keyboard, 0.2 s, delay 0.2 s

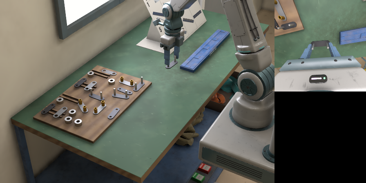R 129 949 1575, 0 100 -2, 62 1 78, 58. Base. Camera 1058, -1 58 82, 100 2 0

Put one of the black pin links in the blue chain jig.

> d31 f3 w33 q2 x11
